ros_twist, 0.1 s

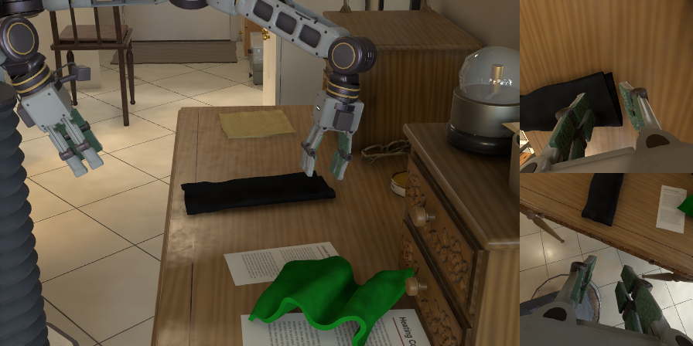R 406 135 149, 19 40 -90, 80 -59 -10, 44. L 601 560 48, -12 -18 -98, 56 80 -22, 53. Camera 1388 -531 627, -60 69 -41, 75 66 0

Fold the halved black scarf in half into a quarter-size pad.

right_twist: {linear: {x: 0.001, y: 0.000, z: 0.000}, angular: {x: 0.00, y: 0.00, z: 0.00}}
right_gripper: {position: 0.044}
left_twist: {linear: {x: -0.003, y: 0.001, z: -0.072}, angular: {x: 0.00, y: 0.00, z: 0.00}}
left_gripper: {position: 0.053}
